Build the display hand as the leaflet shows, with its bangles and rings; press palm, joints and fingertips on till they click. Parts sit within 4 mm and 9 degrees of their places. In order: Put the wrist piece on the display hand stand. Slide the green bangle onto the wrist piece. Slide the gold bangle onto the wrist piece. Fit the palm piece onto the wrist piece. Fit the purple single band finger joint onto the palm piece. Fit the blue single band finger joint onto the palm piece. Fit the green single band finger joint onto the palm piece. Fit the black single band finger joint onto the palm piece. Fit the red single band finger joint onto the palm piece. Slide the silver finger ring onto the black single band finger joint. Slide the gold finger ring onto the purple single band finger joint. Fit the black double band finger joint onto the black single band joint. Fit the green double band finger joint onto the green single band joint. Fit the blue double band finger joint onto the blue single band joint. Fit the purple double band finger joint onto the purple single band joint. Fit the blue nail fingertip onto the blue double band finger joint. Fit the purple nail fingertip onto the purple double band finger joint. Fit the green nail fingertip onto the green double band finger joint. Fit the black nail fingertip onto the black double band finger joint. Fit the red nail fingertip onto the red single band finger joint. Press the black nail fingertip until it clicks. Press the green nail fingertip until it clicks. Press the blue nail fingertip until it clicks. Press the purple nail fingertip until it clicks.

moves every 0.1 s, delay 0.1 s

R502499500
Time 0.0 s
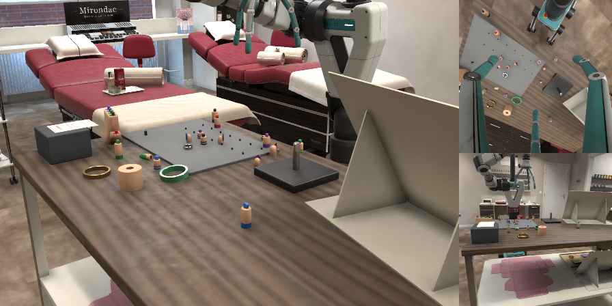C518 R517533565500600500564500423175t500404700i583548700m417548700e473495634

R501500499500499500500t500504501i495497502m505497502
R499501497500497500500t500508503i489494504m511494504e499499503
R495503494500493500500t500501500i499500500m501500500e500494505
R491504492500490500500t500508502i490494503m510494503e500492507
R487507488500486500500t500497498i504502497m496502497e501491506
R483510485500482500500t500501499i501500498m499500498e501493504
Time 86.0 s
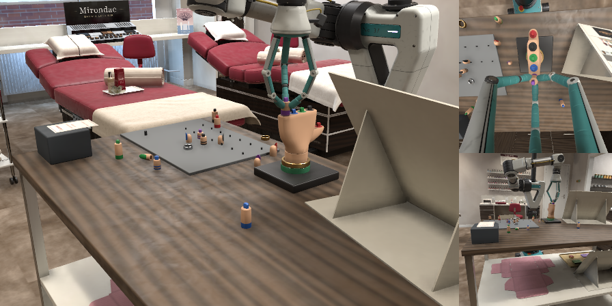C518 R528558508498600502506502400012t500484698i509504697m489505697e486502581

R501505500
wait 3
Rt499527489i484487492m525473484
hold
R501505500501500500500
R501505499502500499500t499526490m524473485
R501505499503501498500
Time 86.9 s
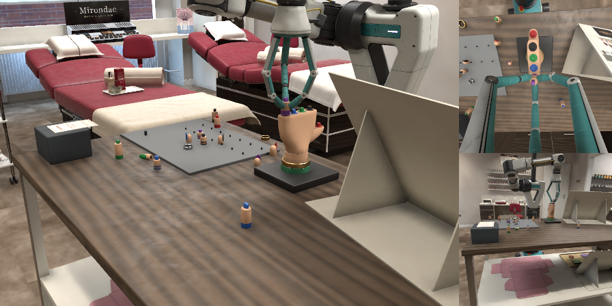C518 R528558508498600502506503400012t500484698i509504697m489505697e486502581

R501505499503501498500
R501505499t499527490i485487493
R501505499502500499500
Rt499527489
hold
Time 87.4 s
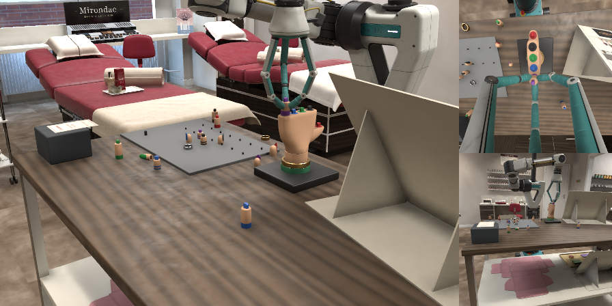C518 R528558508500600506505506400012t500484698i509504697m489505697e486503579

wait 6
R501503500
R501501501
R501500501
R501499501
hold
R502498500
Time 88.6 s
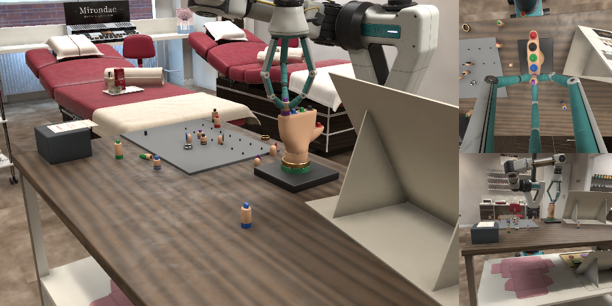C518 R528558508500600506505506400012t500484698i509504697m489505697e486503580

hold
hold
Rt499527489i486487493m525473484
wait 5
R501498500
Rt499527489
R502497500t499527489
Rt499527489
Rt499527489
Rt499527489
Rt499527489
Rt499527489
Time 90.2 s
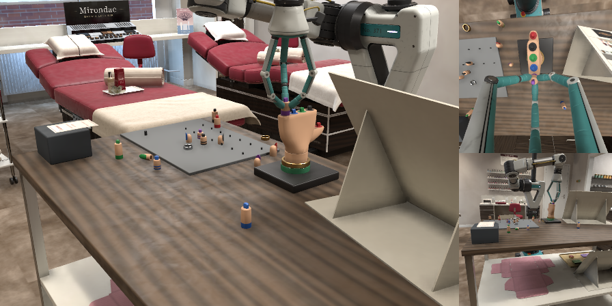C518 R528558508500600506505506400013t500484698i509504697m489505697e486503580

Rt499527489
Rt499527489
Rt499528489
Rt499528489
Rt499528489
Rt499527489
Rt499527489
Rt499528489i487487493
R502498500t499528489
R502499500t499522491i489489494m523482488
Rt500509497i496496498m508491496
Rt500499500i501500500m499500500
Rt500499500i501500500
Rt500499500i502501500m499500500
Rt500498500i502501500m498500500
Rt500496500i505503500m495502500
Rt500494501i508505501m493504501
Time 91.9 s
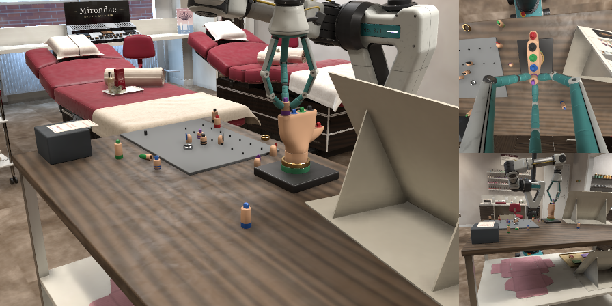C518 R528558508500600506505506400021t500480698i513506697m485507697e486503579

R501500500t500496501i507505502m494504502
Rt500499501i505504502m497503502
Rm499502501
hold
Rt500499500i501501500m499500500
Rm499500500
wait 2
R502494500
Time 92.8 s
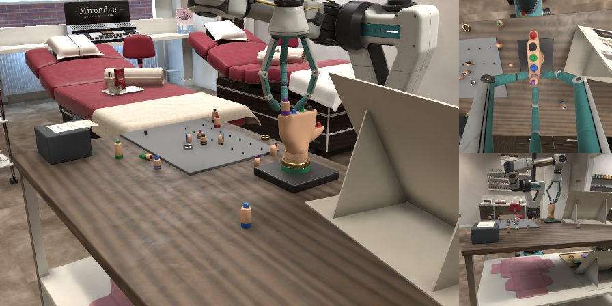C518 R528558508500600506505506400036t500475699i521512700m479512699e486503579

R502488501
R501481501
R501478500500501500500
R501480499500504500500
R500483497500508500500
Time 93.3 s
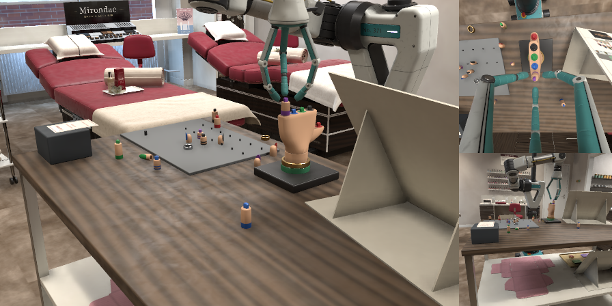C518 R528551508501600506503506400036t500475699i521512700m479512699e487499579

R497484495500513500500e503490501
R493484491500517500500
R487488487499520500500
R483493484499522501500
R481499482499523501500
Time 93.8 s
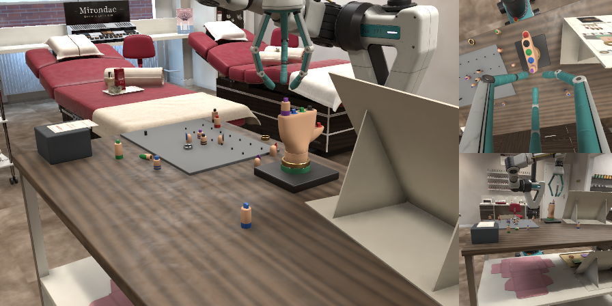C518 R524546503502600505478505403036t500475699i521512700m479512699e489496579

R481501481500523501500
R481503481500523501500
R482504482499522501500
R482504482499523501500
R482505482499523501500i499500500m501500500
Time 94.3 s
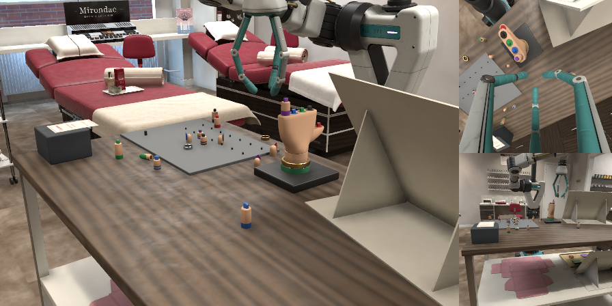C518 R515547495503600504445505417036t500475699i521512700m479512699e490496576

R483506481499523501500t500501500
R485507480499522501500
R487507479499522501500
R488508479500523501500
R490509478500523501500
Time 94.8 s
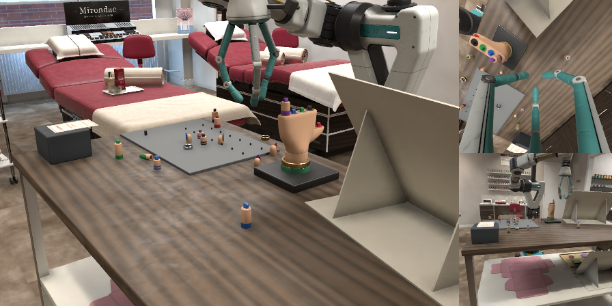C518 R508550486503600502419504441035t500476699i520512700m480512699e493497570

R491510477499523501500
R494511477499522501500
R497512478499522501500
R499513478500523501500
R501513478500523501500i499499500m501499500
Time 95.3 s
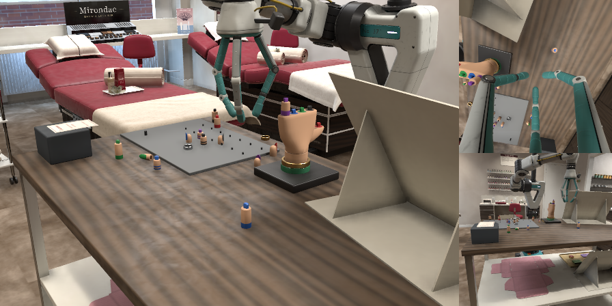C518 R505556476503600501404503473035t500476699i520512700m480512699e498500563

R502513477500523501500i500499500m500499500
R503514476499522502500m499500500
R502514477500522502500m499501500
R502515479500523501500
R502516480500523501500
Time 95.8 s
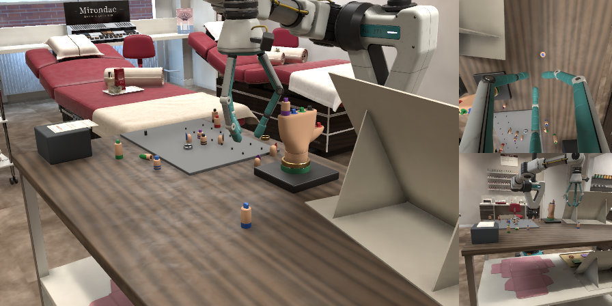C518 R505563465502600501400502508034t500476699i520511700m479512699e505503553

R502518480499523501500
R502519482500522501500
R502520484500522501500
R502522486500523501500
R502523488500523501500
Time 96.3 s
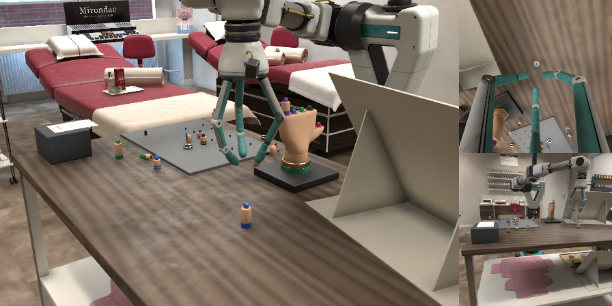C518 R506572457502600500409501542035t500476699i520511700m479512699e511509546

R502523491500522501500
R503522493500520501500
R502517495500516501500
R502514498500512501500
R502516499500507501500
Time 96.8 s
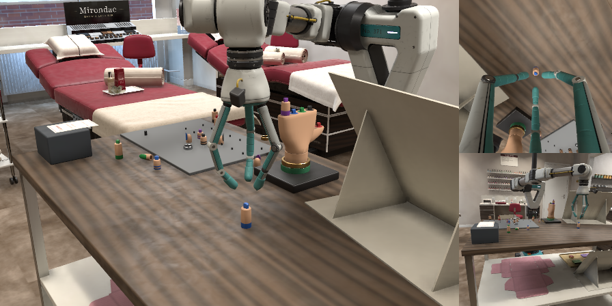C518 R506581454501600501425500566035t500476699i520511700m479512699e514514543

R501519499
R501522500
R501522501
R501520501
R501516501
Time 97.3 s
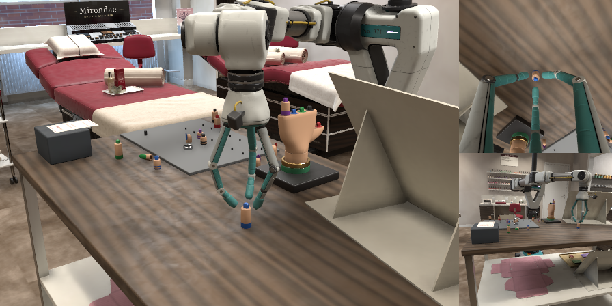C518 R506591454500600501427500568035t500476699i520511700m479512699e513518543

R501511501
R502507501
R501503501
hold
hold
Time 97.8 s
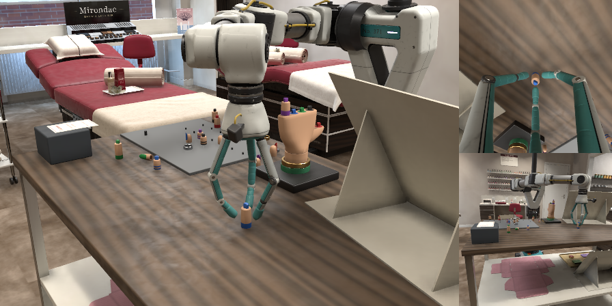C518 R506594454500600501427500568035t500476699i520511700m479512699e512520543

R501499500500501500500
hold
R502499500
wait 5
Rt500501500i498499500m502499500
Rt500502500i496498499m503498499
R502499501t500509497i488493496m512493496
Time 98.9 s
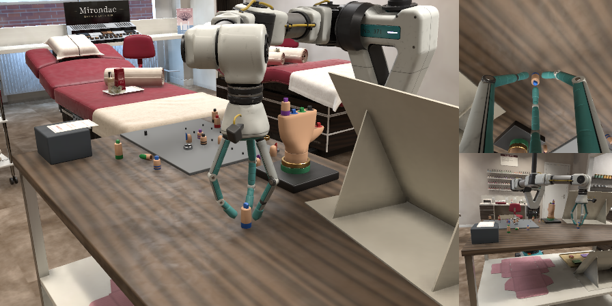C518 R506594454500600501427500569031t500477699i518510699m481511699e512520543

Rt500500501i499500500m501500500
Rt500506499i493496498m507496498
Rt500497501i506504502m495503502
Rt500499500i502502501m497501501
Rt500502500i498499500m502499500
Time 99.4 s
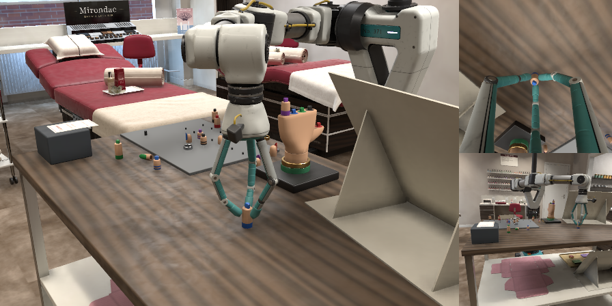C518 R506594454500600501427500569025t500480699i516509699m484509699e512520543

Rt500509498i488493497m511493497
Rt500499501i501500501m499500501
Rt500499501i501501501m499501501
Rt500506499i494496498m507497498
Rt500514496i484491494m516491494
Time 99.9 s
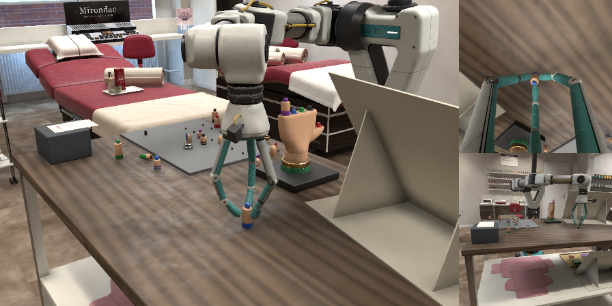C518 R506594454500600501427500569017t500484699i512507699m487508699e512520543

Rt500512496i485491494m515491494
Rt500513495i483490493m517489493
hold
Rt500517494i478487490m523486490
Rt500518493i477486489m524485489
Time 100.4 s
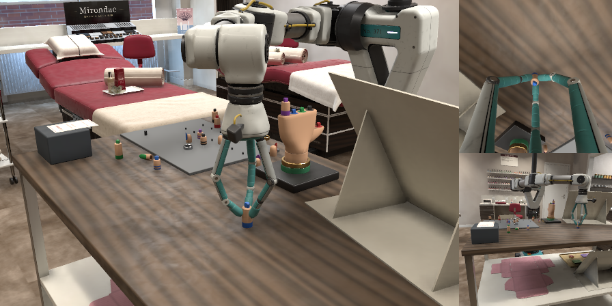C518 R506594454500600501427500569014t500486698i510506698m488507698e512520543

Ri476486489
Rt500516494i480488490m521487490
Rt500511496i485491493m517489493
hold
Rt500512496i484492493
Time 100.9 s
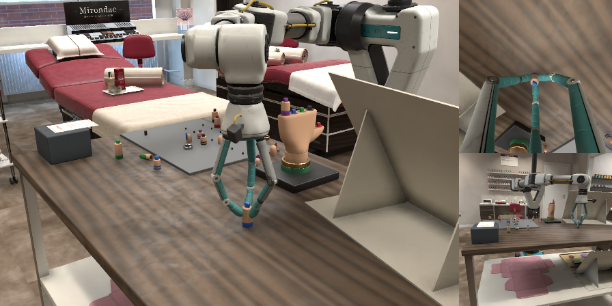C518 R506594454500600501427500569014t500485698i510505698m488507698e512520543

hold
hold
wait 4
R502494501
R502489500
R501480500
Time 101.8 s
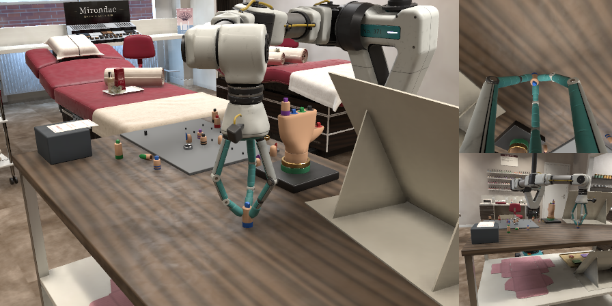C518 R506593454500600501427500569014t500485698i510506698m488507698e512519544

R501475499
R501474500500498500500
R502476500500497500500
R503476501500493500500
R503473501500489500500
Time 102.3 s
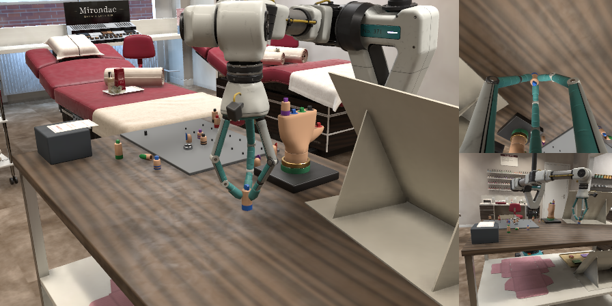C518 R506583454500600500426500567014t500485698i509506698m488507698e513514543

R502465501500485500500
R502457501501481500500
R502452503501479501500
R502450506501477501500m516488493
R503451511500477501500
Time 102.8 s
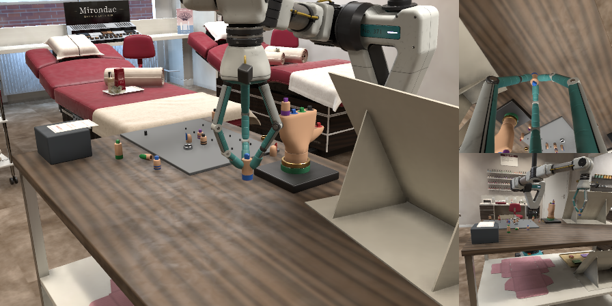C518 R506566454500600501411500545014t500485698i509506698m488507698e517505542

R503453515500477500500
R502456521500477500500
R502460528501477500500
R502469536501477500500e474478534
R503478544501477500500
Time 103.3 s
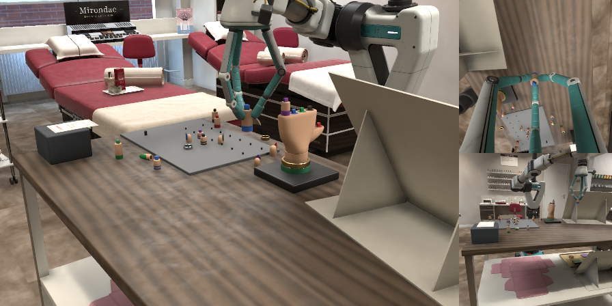C518 R506547463499600501401499511014t500485698i509506698m488506698e511494551

R504488548500477500500t500513496i484491493m519488492
R506493549500477500500t500515495i481489491m521487490
R511494548501477500500t500517494i479488490m524485489
R516494546501477500500t500518494i477487490m525484488
R523493542501477499500
